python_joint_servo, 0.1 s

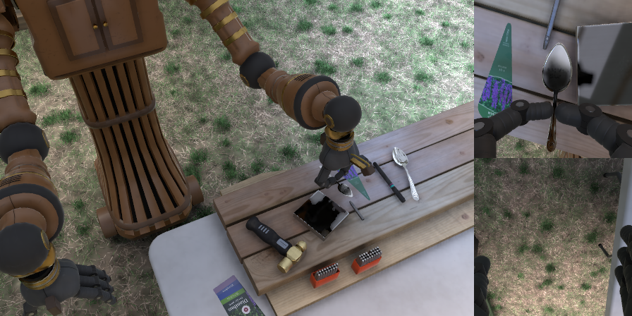R joints 54 0 62 0 -115 -90, 700 -236 913, 0 0 -100, 0 100 0, 126, tips 0 -75 145, 23 74 147, 0 74 147, -23 74 147. L joints 36 19 78 12 -111 95, 631 412 850, 7 10 -99, 20 -98 -8, 1, tips 0 11 129, 23 -92 137, 0 -7 131, -23 -92 137. Torso joints 705. Camera 1084 -63 1713, -56 26 -79, 41 91 0
right.servo_j([0.935, 0.000, 1.075, -0.001, -2.010, -1.572])
right.gripper.move(0.126)
right.move_thumb(0.000, -0.075, 0.145)
right.move_index(0.023, 0.074, 0.147)
right.move_middle(0.000, 0.074, 0.147)
right.move_ring(-0.023, 0.074, 0.147)
left.servo_j([0.633, 0.340, 1.368, 0.204, -1.936, 1.661])
left.gripper.move(0.001)
left.move_thumb(0.000, 0.011, 0.129)
left.move_index(0.023, -0.092, 0.137)
left.move_middle(0.000, -0.007, 0.131)
left.move_ring(-0.023, -0.092, 0.137)
torso.move(0.705)

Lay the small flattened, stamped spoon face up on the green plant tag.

left.servo_j([0.595, 0.430, 1.380, 0.254, -1.902, 1.506])
left.gripper.move(0.000)
left.move_thumb(0.000, 0.010, 0.129)
left.move_middle(0.000, -0.004, 0.129)
